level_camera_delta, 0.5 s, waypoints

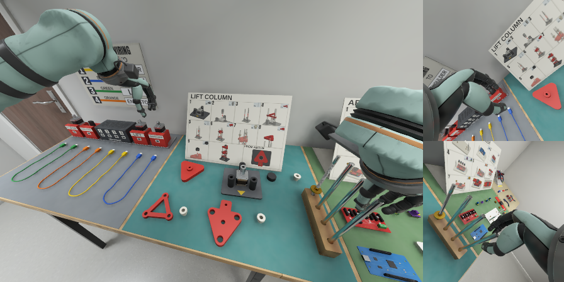R 278 257 132, 0 100 0, 100 0 -1, 26, tips 13 21 104, 20 59 105, 5 59 105. L -200 172 396, 0 100 0, -15 0 -99, 33, tips 13 -17 105, 20 -62 106, 5 -62 106. Base. Camera 464, -3 60 80, 100 5 0

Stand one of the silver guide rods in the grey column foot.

R500509500500500500500t500500500i500499500m500500500 L500500500t500500500m500500500 B500500500
